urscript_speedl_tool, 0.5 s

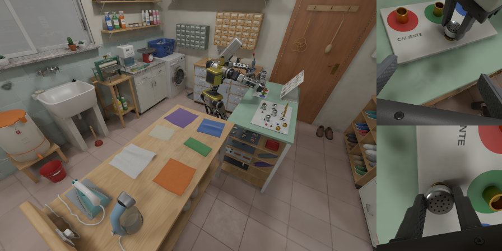R 913 901 1879, 0 100 0, 96 0 -28, 37. L 871 845 2015, 34 63 -70, -90 0 -43, 110. Base. Camera 1797, 0 63 78, 100 -1 0

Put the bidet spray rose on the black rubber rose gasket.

speedl(in_tool([-0.002, 0.005, 0.000, 0.00, 0.00, 1.46]), a=5) # right
rq_move(181) # right
speedl(in_tool([0.000, 0.000, 0.000, 0.00, 0.00, 0.00]), a=5) # left
rq_move(0) # left
set_base([0.000, 0.000, 0.000])
